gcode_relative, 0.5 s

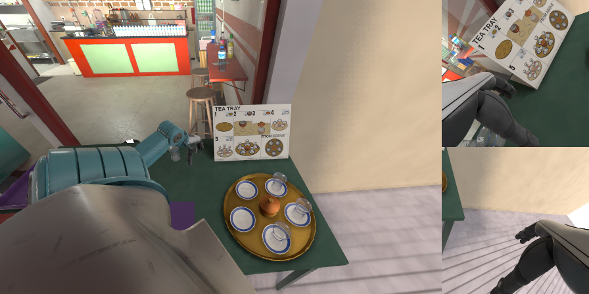R 383 -277 211, 0 0 -100, 100 0 0, 96, tips 15 -12 123, 21 106 124, 4 106 125. L 320 556 145, 0 -1 -100, -86 -51 0, 88, tips 15 5 125, 21 -98 126, 4 -98 125. Base. Head 52 42. Camera 85 66 673, 46 59 -67, 79 -62 0

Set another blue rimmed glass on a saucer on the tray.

T2 G91 G1 X-22.8 Y96.3 Z-5.3 A-0.1 B0.0 C7.4 S87.8
